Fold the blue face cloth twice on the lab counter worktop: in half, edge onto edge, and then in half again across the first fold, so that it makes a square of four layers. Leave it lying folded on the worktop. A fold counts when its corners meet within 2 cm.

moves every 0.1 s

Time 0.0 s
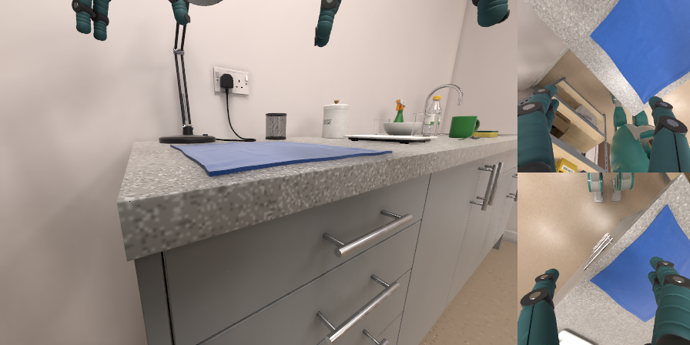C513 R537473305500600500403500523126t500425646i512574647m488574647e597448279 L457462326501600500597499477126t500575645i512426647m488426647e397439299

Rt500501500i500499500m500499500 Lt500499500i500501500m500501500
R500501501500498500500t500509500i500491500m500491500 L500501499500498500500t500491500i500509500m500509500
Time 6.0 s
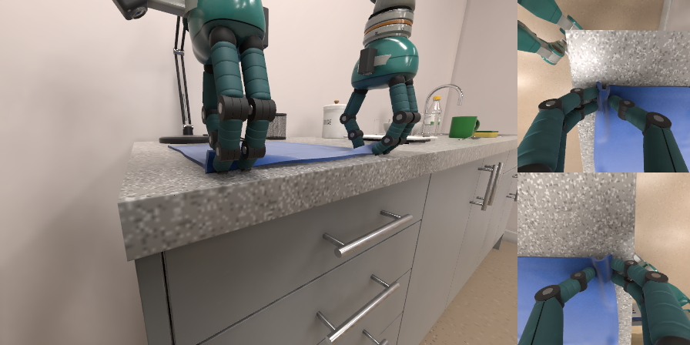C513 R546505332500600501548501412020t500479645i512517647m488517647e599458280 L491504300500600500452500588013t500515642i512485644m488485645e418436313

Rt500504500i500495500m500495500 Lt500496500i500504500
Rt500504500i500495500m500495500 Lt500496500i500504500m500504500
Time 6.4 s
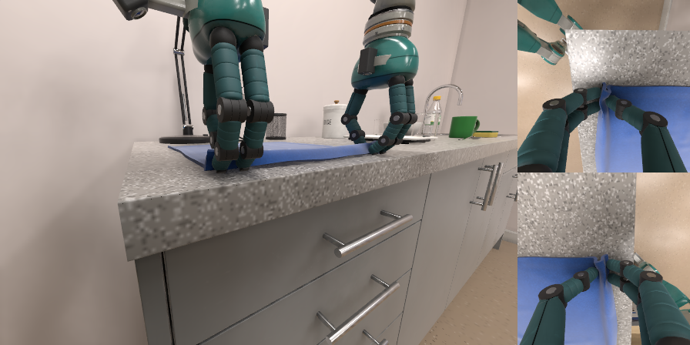C513 R546505332500600501548501412011t500484645i512511647m488512647e599458280 L491504300500600500452500588005t500511642i512489644m488489645e418436313

Rt500504500i500495500m500495500 Li500504499m500504499
Rt500505500i500495500m500494500
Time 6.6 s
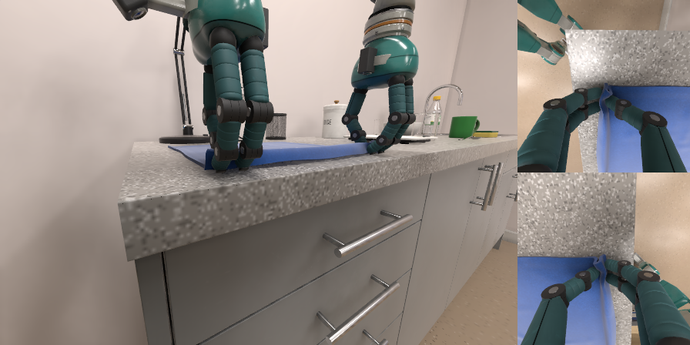C513 R546505332500600501548501412007t500485646i512509647m488510647e599458280 L491504300500600500452500588004t500511642i512490644m488490644e418436313

Rt500505500i500495500m500494500 Lt500497500
Rt500505500i500494500m500494500 Lm500503499
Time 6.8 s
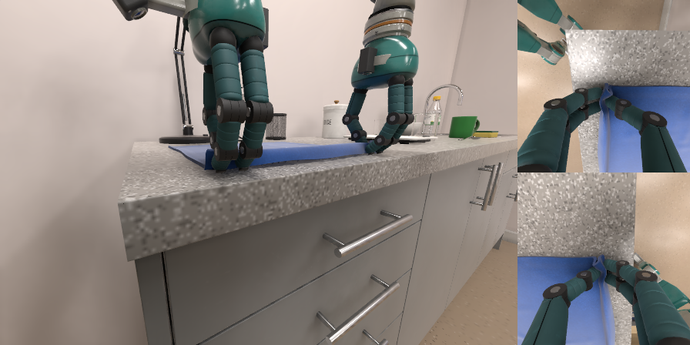C513 R546505332500600501548501412003t500487646i512507647m488507648e599458280 L491504300500600500452500588003t500511642i512490644m488490644e418436313

Rt500500499i500494499m500493499 Lt500496499
Rt500502499i500495499m500496499 Li500504499m500504499
Rt500507497i500494497m500494497 Lt500496499
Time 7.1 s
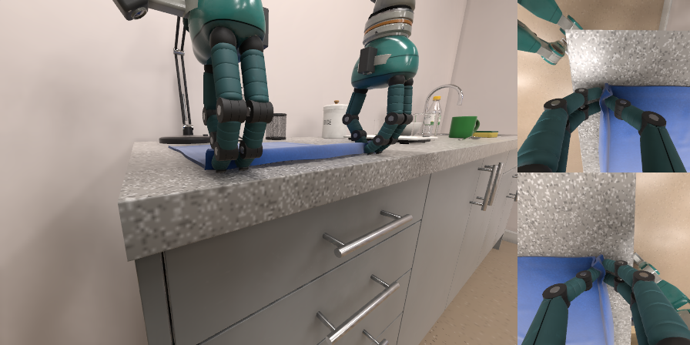C513 R546505331500600501548501412003t500486646i512506648m488505648e599458280 L491504300500600500452500588003t500510642i512490644m488491645e418436313

R501501499t500512496i500492496m500492496 L501498499
R502497498t500515495i500490495m500490495 L501494498
